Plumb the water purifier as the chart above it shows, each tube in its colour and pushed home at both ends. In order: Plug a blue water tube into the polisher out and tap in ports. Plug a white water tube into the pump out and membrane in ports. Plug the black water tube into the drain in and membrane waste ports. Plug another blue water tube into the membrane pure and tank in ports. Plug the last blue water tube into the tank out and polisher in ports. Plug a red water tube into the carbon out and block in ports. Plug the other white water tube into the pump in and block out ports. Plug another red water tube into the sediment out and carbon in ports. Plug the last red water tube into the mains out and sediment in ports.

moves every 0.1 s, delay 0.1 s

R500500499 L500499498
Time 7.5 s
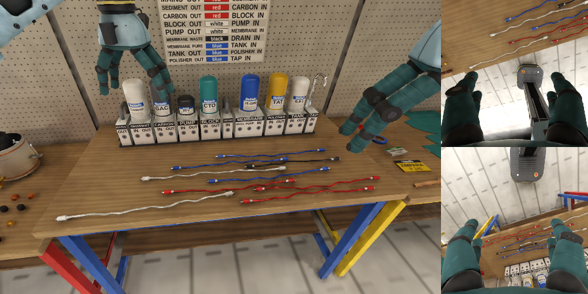C537 R559532299502600498402502520112t519434631i519566631m481566631r481434631e596498237 L457538354501600501598499481112t519566631i519434631m481434631r481566631e419518297 E511537

E500490
E500466
L500500499 E500437
R500499498 E500419
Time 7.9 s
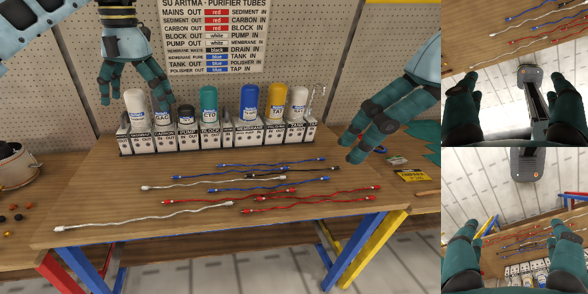C533 R559533298502600498402502520112t519434631i519566631m481566631r481434631e596499236 L457540353501600501598499481112t519566631i519434631m481434631r481566631e419519296 E511533

E499422
E499447
hold
hold
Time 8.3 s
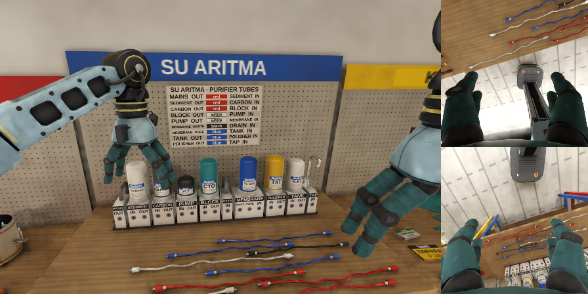C516 R559540296502600498402502520112t519434631i519566631m481566631r481434631e596506234 L457547352501600501598499481112t519566631i519434631m481434631r481566631e419526295 E511516

hold
hold
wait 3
B503496502
B508489506
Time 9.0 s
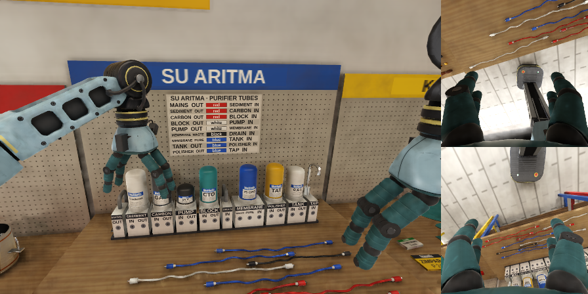C515 R559540296502600498402502520112t519434631i519566631m481566631r481434631e596506234 L457547352501600501598499481112t519566631i519434631m481434631r481566631e419527295 E511515

B514482510
B519474514
B525467518
B530461522
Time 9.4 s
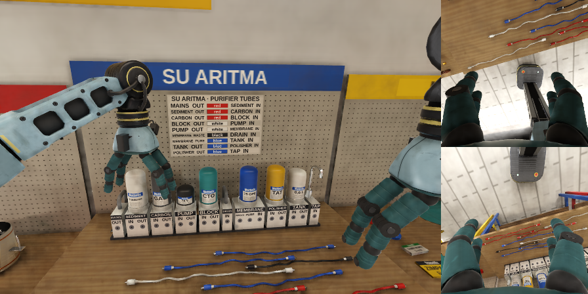C514 R559540297502600498402502520112t519434631i519566631m481566631r481434631e597506235 L458547352501600501598499481112t519566631i519434631m481434631r481566631e421527296 E511515

B534456524
B537452527
B540449529
B542446530
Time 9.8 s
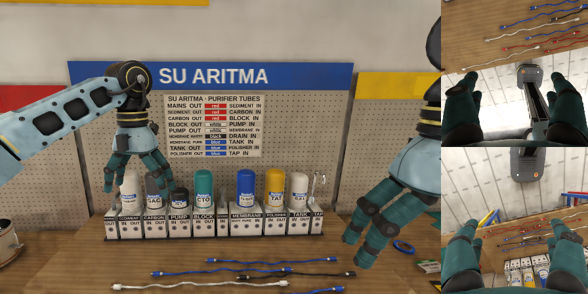C515 R559540297502600498402502520112t519434631i519566631m481566631r481434631e596506235 L457547352501600501598499481112t519566631i519434631m481434631r481566631e420527295 E511515

B544444531
B544444531
B543445531
B541447530
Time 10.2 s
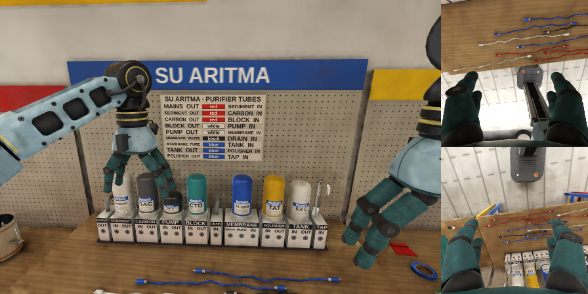C515 R559540296502600498402502520112t519434631i519566631m481566631r481434631e599506237 L457547352501600501598499481112t519566631i519434631m481434631r481566631e421527295 E511515

B539449529
B536453526
B533458523
B528463520
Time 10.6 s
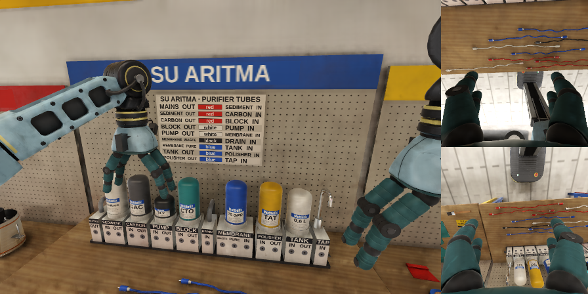C515 R559540296502600498402502520112t519434631i519566631m481566631r481434631e596506234 L457547351501600501598499481112t519566631i519434631m481434631r481566631e419527294 E511515

B523469517
B518477513
B512485509
B506492505
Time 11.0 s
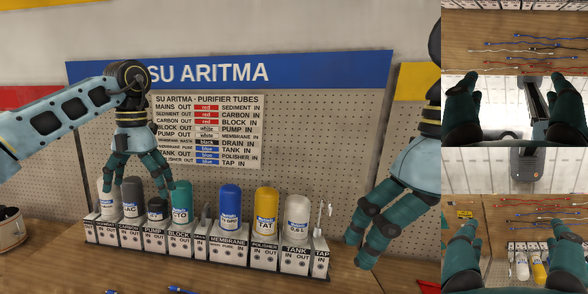C515 R558540296501600498402502520112t519434631i519566631m481566631r481434631e595506233 L457547351501600501598500481112t519566631i519434631m481434631r481566631e418527294 E511515

hold
hold
hold
hold
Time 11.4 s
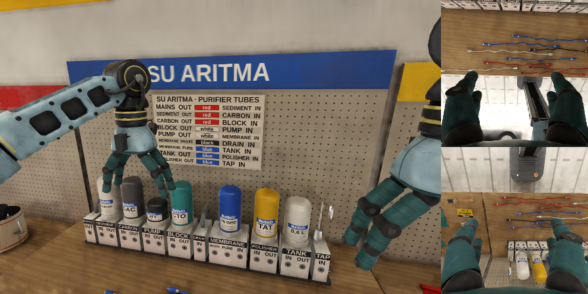C515 R559540296502600498402502520112t519434631i519566631m481566631r481434631e596506234 L457547351501600501598499481112t519566631i519434631m481434631r481566631e419527294 E511515

hold
hold
hold
hold
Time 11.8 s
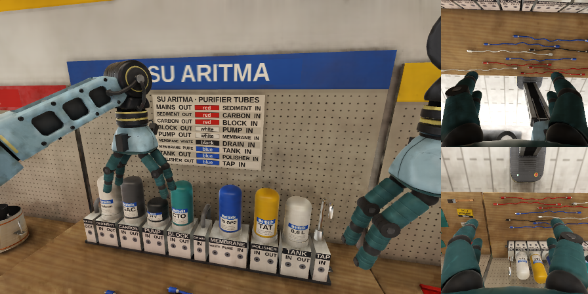C515 R559540296502600498402502520112t519434631i519566631m481566631r481434631e596506234 L457547352501600501598499481112t519566631i519434631m481434631r481566631e419527295 E511515

E499503
E493521
E482551
E470582
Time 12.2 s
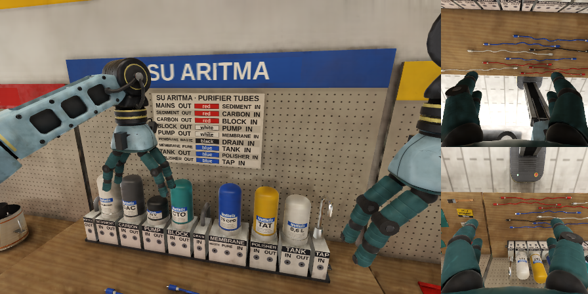C516 R558540297502600498402502519112t519434631i519566631m481566631r481434631e596506235 L456547351501600501598499482112t519566631i519434631m481434631r481566631e419526294 E511516

E463599
E465595
E474570
hold
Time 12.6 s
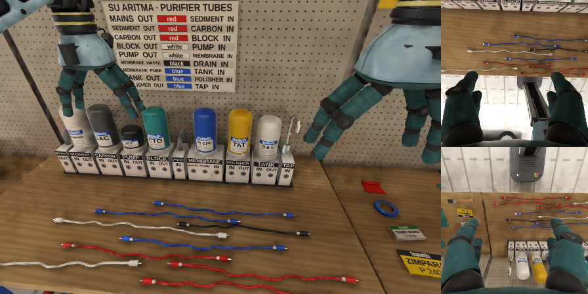C539 R547531308502600499400502504112t519434631i519566631m481566631r481434631e594497252 L438538346501600501600499497112t519566631i519434631m481434631r481566631e409517284 E502540

hold
hold
hold
hold
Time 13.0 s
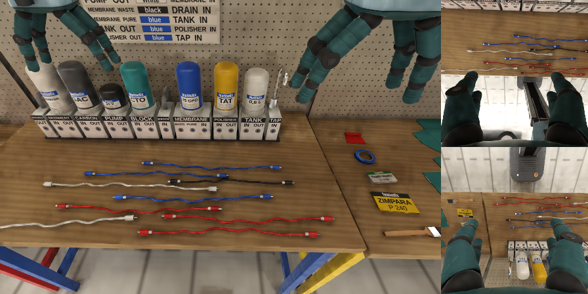C544 R544529311502600499400502500112t519434631i519566631m481566631r481434631e593495257 L434536345501600501600499501112t519566631i519434631m481434631r481566631e408515282 E500545

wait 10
Rt500501500i500499500m500499500r500501500
Rt500512500i500488500m500488500r500512500
hold
Rt500511500i500489500m500489500r500511500
Rt500510499i500490499m500490499r500510499
Rt500511500i500489500m500489500r500510500
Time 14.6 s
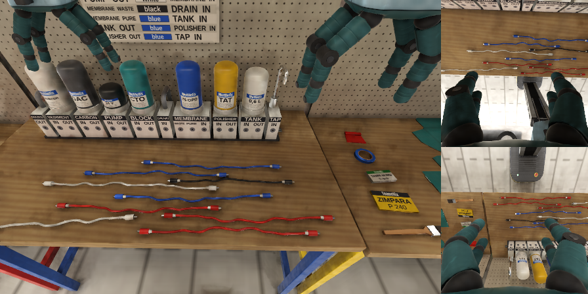C544 R544529311502600499400502500093t519446631i519555632m481555632r481445632e593495257 L434536345501600501600499501112t519566631i519434631m481434631r481566631e408515282 E500545

Rt500511500i500489500m500489500r500511500
Rt500512500i500489500m500489500r500511500
Rt500512500i500489500m500489500r500511500
Rt500512500i500489500m500489500r500511500
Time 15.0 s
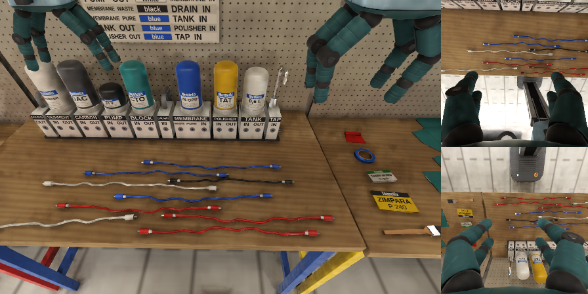C544 R544529311502600499400502500069t519458631i519543631m481543631r481456631e593495257 L434536345501600501600499501112t519566631i519434631m481434631r481566631e408515282 E500545

Rt500512500i500489500m500489500r500511500
Rt500507500i500488500m500488500r500512500
Rt500505500i500493500m500493500r500510500
Rt500504500i500494500m500494500r500506500
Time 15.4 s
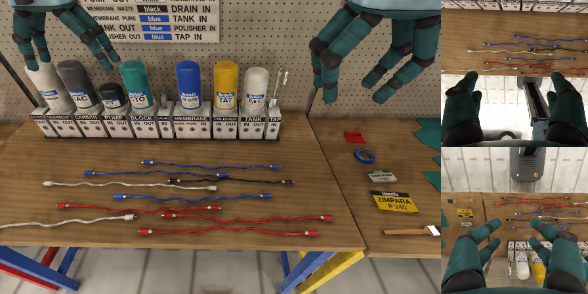C544 R544529311502600499400502500040t519473631i519529632m481529632r481470632e593495257 L434536345501600501600499501112t519566631i519434631m481434631r481566631e408515282 E500545

Rt500504499i500495499m500495499r500505499
Rt500511497i500484496m500484496r500514496
Rt500501500i500498500m500498500r500501500
hold
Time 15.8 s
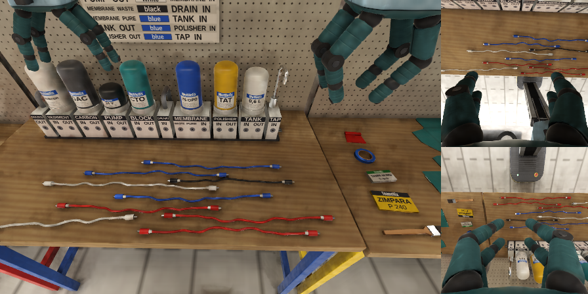C544 R544529311502600499400502500029t519478630i519523631m481523631r481477631e593495257 L434536345501600501600499501112t519566631i519434631m481434631r481566631e408515282 E500545

Rt500495501
hold
Rt500499500r500499500
Ri500501500m500501500
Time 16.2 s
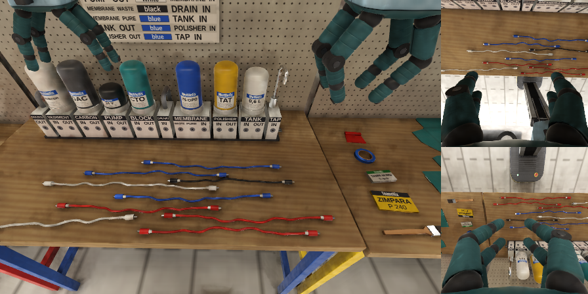C544 R544529311502600499400502500032t519476631i519524631m481524631r481476631e593495257 L434536345501600501600499501112t519566631i519434631m481434631r481566631e408515282 E500545

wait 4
R501499498
hold
hold
R500500498
hold
hold
Rt500499500r500499500
Rt500493502i500507502m500507502r500493502
Rt500479503i500521503m500521503r500479503
Rt500470502i500534501m500534501r500466501
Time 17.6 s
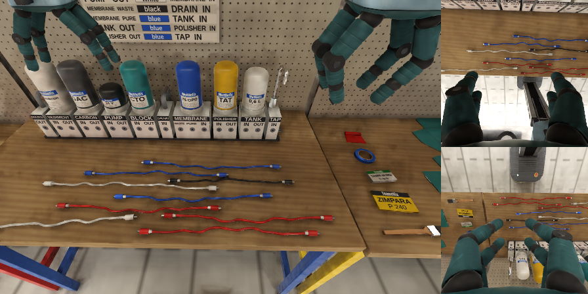C544 R544529310502600499400502500038t519473632i519527632m481527632r481473632e593495257 L434536345501600501600499501112t519566631i519434631m481434631r481566631e408515282 E500545

Rt500469499i500536498m500536498r500464498
Rt500476497
hold
hold
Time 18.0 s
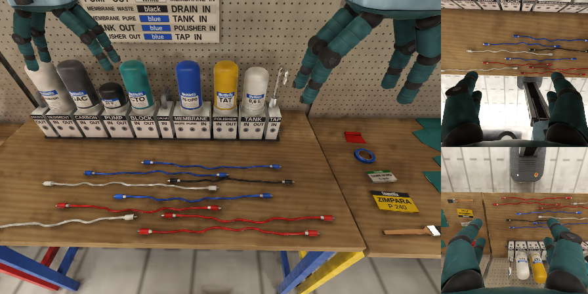C544 R544529310502600499400502500108t519438632i519562632m481562632r481438632e593495257 L434536345501600501600499501112t519566631i519434631m481434631r481566631e408515282 E500545

hold
Rt500499500
R501499498500500502500
R501499498500501506500
R501499498500502512500e512505493
R500498498501504520500e518508487
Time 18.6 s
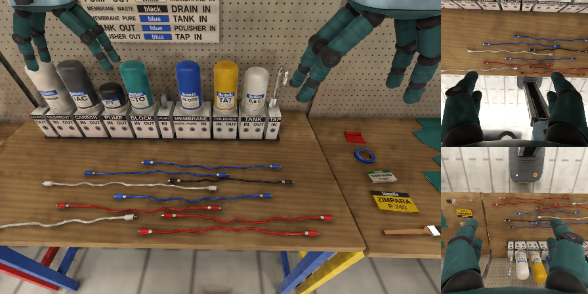C544 R544529310500600499400500500112t519434631i519565631m481565631r481435631e594495257 L434536345501600501600499501112t519566631i519434631m481434631r481566631e408515282 E500545

R499495499501505528500e525512482
R498490499502507537500e533518478
R497482500503509545500e539525475
R497473503503511554500e543534472
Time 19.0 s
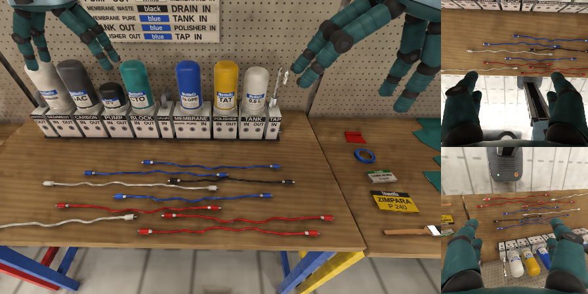C544 R543528310473596500404474505112t519434631i519566631m481566631r481434631e601498251 L434536345501600501600499501112t519566631i519434631m481434631r481566631e408515282 E500545

R499462506503513562500e546544472
R505452510501515569500e546555474
R514443514498518575500e545566479
R526439520493519580500e540577486 L500500499
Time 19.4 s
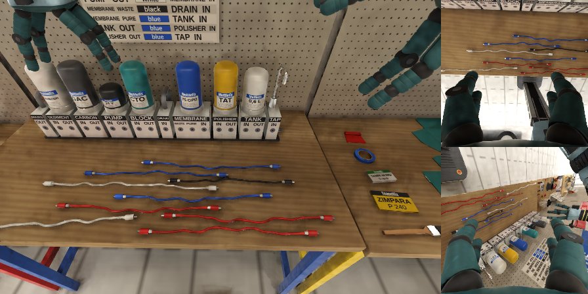C544 R541518312422562509440422515112t519434631i519566631m481566631r481434631e615511243 L434536345501600501600499501112t519566631i519434631m481434631r481566631e407515282 E500545

R537443527485520583500e534586495
R543456535476517583500e525593508
R537478544464512580500e514596522 Le501500501
R517506550453504572500e501596536
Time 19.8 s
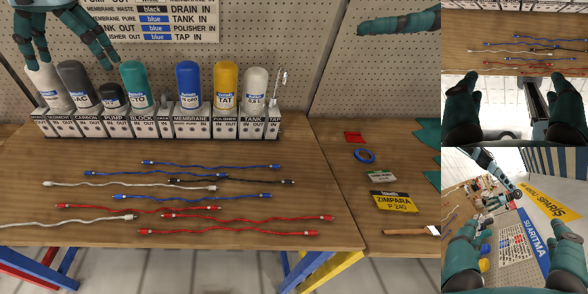C544 R549499320405482527526408531112t519434631i519566631m481566631r481434631e627536239 L434536345501600501600499501112t519566631i519434631m481434631r481566631e407515282 E500545

R483537555442495560500e487592551
R444571558433489542500
R409606553429486519500e464568564
R387634538430485494500e459551561
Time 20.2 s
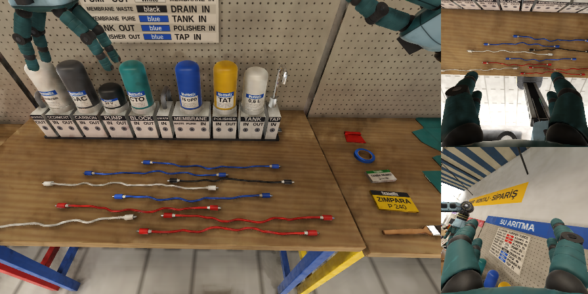C544 R550503338434446552572476565112t519434631i519566631m481566631r481434631e625564252 L434536345500600501600500501112t519566631i519434631m481434631r481566631e407515282 E500545

R384649514438483472500e458534555
R401649493450482454500e463516549
R431640482463481442500e469501544
R466626479474480435500e473491540
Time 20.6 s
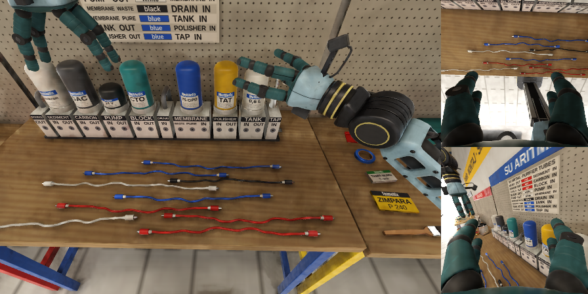C545 R513552348420508560560517578112t519434631i519566631m481566631r481434631e610579273 L434536345501600501600499501112t519566631i519434631m481434631r481566631e408515281 E500545

R496611478481477434500
R518593477484475436500
R531575475485474440500
R539557475486474446500
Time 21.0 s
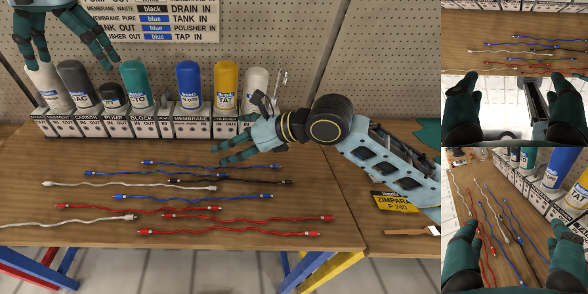C545 R509586342433565537548498588112t519434631i519566631m481566631r481434631e605576281 L434536345501600501600499501112t519566631i519434631m481434631r481566631e407515281 E500545

R542541476486476452500
R543528479486478458500e485480520
R539517482487481465500e486481517
R534509486489485471500
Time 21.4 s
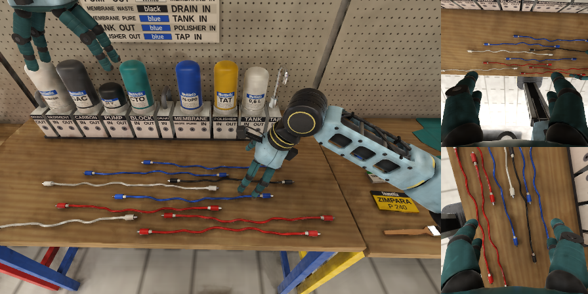C545 R522603334472595512518493598112t519434631i519566631m481566631r481434631e600570288 L434536345501600501600499501112t519566631i519434631m481434631r481566631e408515281 E500545

R527504490491489478500
R519501493494493485500
R511500496
hold
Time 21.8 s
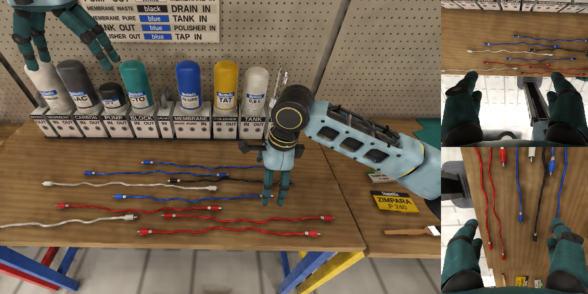C545 R532606330498600499503501600112t519434631i519566631m481566631r481434631e597566291 L434536345501600501600499501112t519566631i519434631m481434631r481566631e407515281 E500545

hold
hold
R500499499500500500500
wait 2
L503502499500501498500
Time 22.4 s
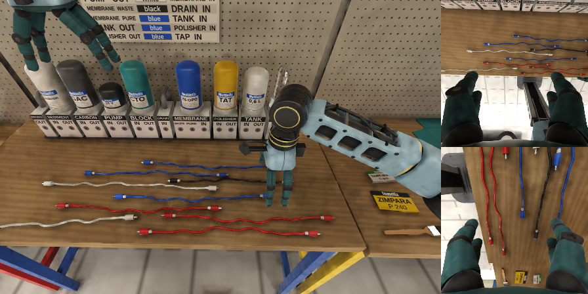C545 R533606329501600498501502600112t519434631i519566631m481566631r481434631e597566291 L434536345501600501600499501112t519566631i519434631m481434631r481566631e407515281 E500545

L509506500500504495500
L519512501501507489500e496507502
L530518502501510482500e492510501
L541522500501512474500e488514501
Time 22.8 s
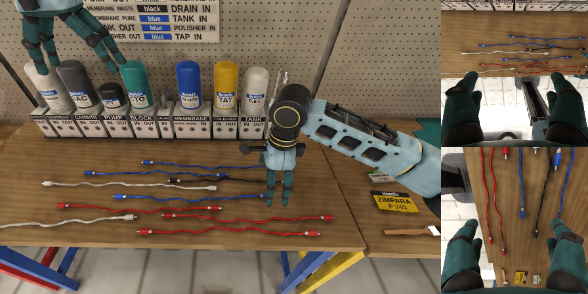C545 R533606329501600498501502600112t519434631i519566631m481566631r481434631e597566291 L437538345507600501600493496112t519566631i519434631m481434631r481566631e407516282 E500545

L552523497501514467500e484518500
R500500499 L562520492500513459500e481523499
L570513487499511451500e478527497
L573502483497507444500e475530495
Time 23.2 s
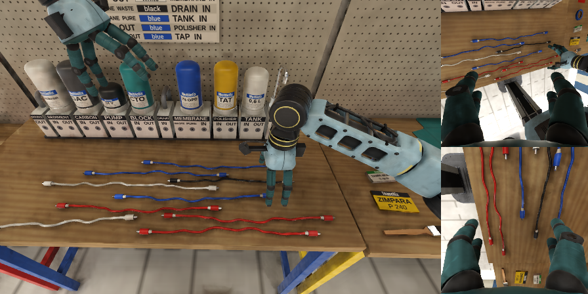C545 R533606329501600498501502600112t519434631i519566631m481566631r481434631e597566291 L458545344548588498586453481112t519566631i519434631m481434631r481566631e401523281 E500545

L570488481493500438500e473533492
L560474484489492435500e471536488
L545463492482482433500e471538484
L526459508473471435500e471538480
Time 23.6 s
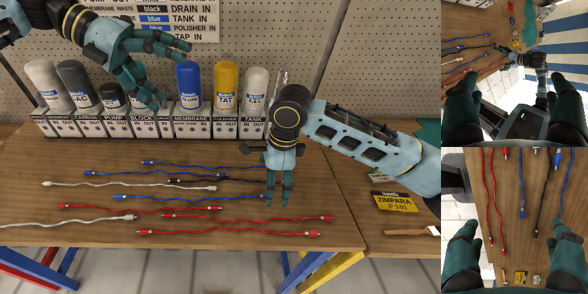C545 R533606329501600498501502600112t519434631i519566631m481566631r481434631e597566291 L478541340588547494546412486112t519566631i519434631m481434631r481566631e394531279 E500545

L505464528460461439500e474537478
L485480548446455446500e478533479
L469504561433452453500
L458532564422453458500
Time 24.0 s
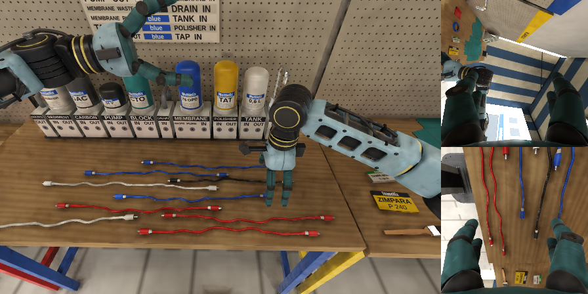C544 R533606329501600498501502600112t519434631i519566631m481566631r481434631e597566291 L479529353593485535471413539112t519566631i519434631m481434631r481566631e385544271 E500545

L451563555415455462500
L450589538411457465500e490522485
L451606519410457466500e493519489
Re498502501 L453610504411456466500e498517496
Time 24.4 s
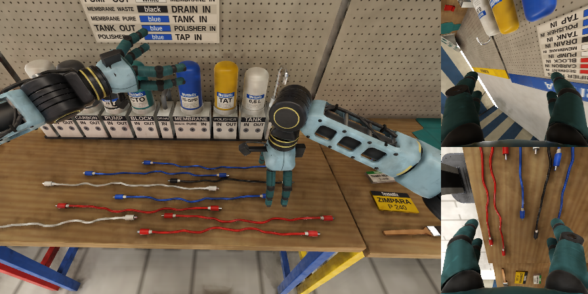C544 R533606329501600498501502600112t519434631i519566631m481566631r481434631e597566291 L462552370561509579421491561112t519566631i519434631m481434631r481566631e381550266 E500545

L455604493416452466500e502514503
L457592483422447467500e506512510
L459581473428442471500e509512515
L462569464435440476500e510513516
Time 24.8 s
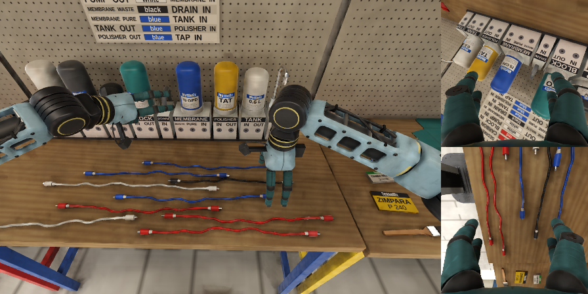C544 R533606330501600498501502600112t519434631i519566631m481566631r481434631e597566291 L447585367531562572415552491112t519566631i519434631m481434631r481566631e382555267 E500545

L467557456442441482500e511513516
L472545451449444488500e510512514
L476534450455448493500e510511513
L480525451461454498500e509511512
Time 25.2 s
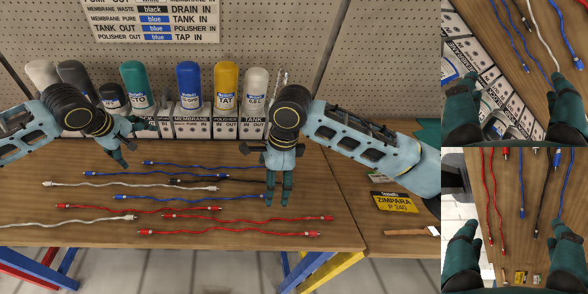C545 R533606329501600498501502600112t519434631i519566631m481566631r481434631e597566291 L438601353513590542448542425112t519566631i519434631m481434631r481566631e384558270 E500545

L484516456467461501500e509510511
L487510461473468503500e508509509
L490506469479475504500e507507508
L493503476484481504500
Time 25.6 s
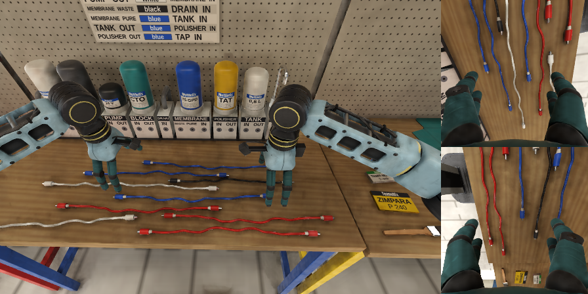C545 R533606329501600498501502600112t519434631i519566631m481566631r481434631e597566291 L432607339502599511486511402112t519566631i519434631m481434631r481566631e386561272 E500545

L496501485490488503500
hold
hold
hold
